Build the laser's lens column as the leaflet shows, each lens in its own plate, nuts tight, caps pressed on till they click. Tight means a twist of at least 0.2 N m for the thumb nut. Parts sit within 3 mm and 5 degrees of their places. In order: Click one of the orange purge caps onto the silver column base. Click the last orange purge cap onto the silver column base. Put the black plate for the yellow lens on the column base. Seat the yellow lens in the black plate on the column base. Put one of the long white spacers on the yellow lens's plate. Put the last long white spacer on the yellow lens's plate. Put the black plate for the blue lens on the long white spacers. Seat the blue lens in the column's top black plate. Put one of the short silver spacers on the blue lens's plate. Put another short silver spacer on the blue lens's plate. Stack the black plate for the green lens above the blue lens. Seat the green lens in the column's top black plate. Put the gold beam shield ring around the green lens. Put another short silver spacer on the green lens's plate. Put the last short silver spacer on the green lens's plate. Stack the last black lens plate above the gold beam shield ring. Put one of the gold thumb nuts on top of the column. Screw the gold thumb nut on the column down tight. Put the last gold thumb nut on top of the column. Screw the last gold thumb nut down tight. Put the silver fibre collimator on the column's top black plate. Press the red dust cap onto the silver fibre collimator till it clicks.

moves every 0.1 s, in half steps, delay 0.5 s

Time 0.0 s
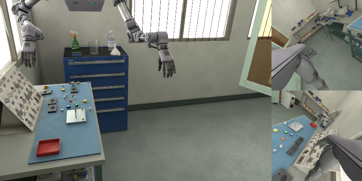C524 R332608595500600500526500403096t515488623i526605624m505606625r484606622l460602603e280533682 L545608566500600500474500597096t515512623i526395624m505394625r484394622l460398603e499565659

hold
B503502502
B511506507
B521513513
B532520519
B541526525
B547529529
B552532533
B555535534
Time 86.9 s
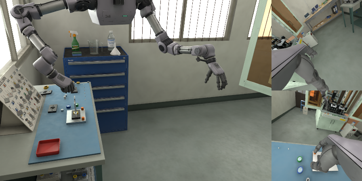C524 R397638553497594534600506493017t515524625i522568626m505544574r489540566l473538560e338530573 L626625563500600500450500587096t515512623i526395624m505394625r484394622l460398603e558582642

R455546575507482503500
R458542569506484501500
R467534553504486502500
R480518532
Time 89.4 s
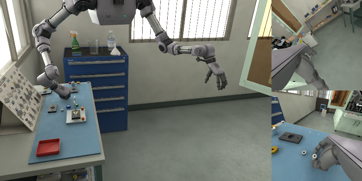C524 R379668591485590540598507520008t515531625i522563626m505544574r489540566l473538560e347560611 L626625564500600500450500587096t515512623i526395624m505394625r484394622l460398603e558582642

Rt501509496i499491496m500500498r500500498l500500498
Rt502514495i499486494m500500497r500500497
Rt502514495m500500497l500500497
Rm500500497r500500497
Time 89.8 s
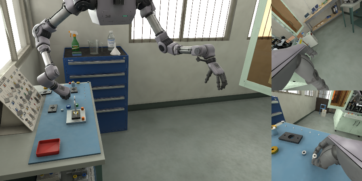C524 R379668591485590540598507520002t515534625i522559626m505544574r489540566l473538560e347560611 L626625563500600500450500587096t515512623i526395624m505394625r484394622l460398603e558582642

Rm500500497r500500497l500500498
Rm500500497l500500498
Rt504512496m500500497r500500497l500500498
hold
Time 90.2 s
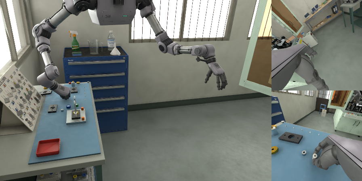C524 R379668591485590540598507520000t514536624i521558625m505544571r489540563l473538557e347560611 L626625564500600500450500587096t515512623i526395624m505394625r484394622l460398603e558582642

R500498500m500500497r500501497l500501498
R500488500
R500476500500502500500m500500497r500501498l500501498
R502464499501512509500
R505458497503522520500
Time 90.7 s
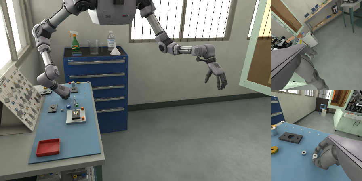C524 R379668591485590540598507520000t513536624i521558625m505544567r489540560l473538555e347560611 L626625564500600500450500587096t515512623i526395624m505394625r484394622l460398603e558582642

R511456495504528526500m500501499r500502499l500501499
R517456494503530527500
R524460492503530527500
R525462491503530524500
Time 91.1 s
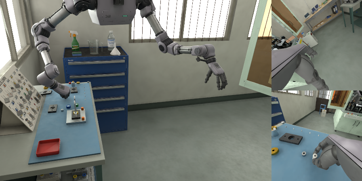C524 R379665591485590540598508518000t514536624i521558625m505544564r488541557l473539553e343555609 L626625564500600500450500587096t515512623i526395624m505394625r484394622l460398603e558582642

R529466489502530522500
R525470487499532522500
R524474485497534521500
R523476483497534521500
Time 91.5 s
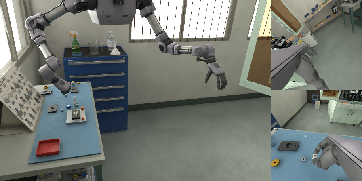C524 R382654590476585547596528497001t514536624i521558625m505545563r488543556l472540551e338545606 L626625563500600500450500587096t515512623i526395624m505394625r484394622l460398603e558582642

R523478481496534519500t505512496i499486494l500500499
R523478481496536519500
R521478480495536518500
R521478477492536514500
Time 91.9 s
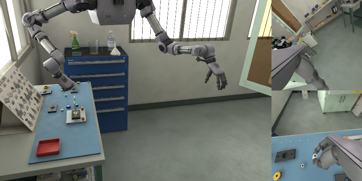C524 R388647587475581553587543475001t514536624i521558625m505545563r488543556l472540551e336541606 L626625564500600500450500587096t515512623i526395624m505394625r484394622l460398603e558582642

R523478476491536513500
R523480476491536513500
R522480475491536513500
R521482473490536511500
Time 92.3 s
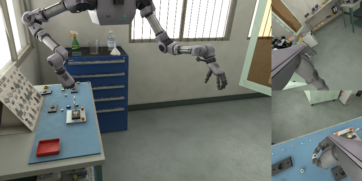C524 R393642583478580556571553453001t515535624i521558625m505545563r488543556l472540551e336541607 L626625564500600500450500587096t515512623i526395624m505394625r484394622l460398603e558582642

R520484471489538509500
R519486474488536507500
R517488475487536506500
R518490472487538506500
